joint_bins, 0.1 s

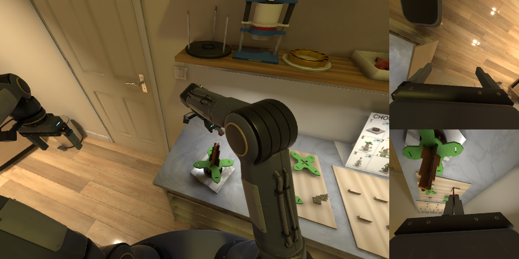R joints -46 47 -29 75 -30 84 116, 517 -129 1110, 4 -57 -82, 100 7 0, 2. L joints 4 11 -25 79 -13 82 -27, 400 465 1163, 0 0 -100, 0 100 0, 110. Torso joints 569. Base. Camera 55 3 1585, 70 -2 -71, -2 -100 0

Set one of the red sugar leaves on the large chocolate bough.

128 128 128 128 128 128 128 11 128 128 128 128 128 128 128 255 128 132 138 128
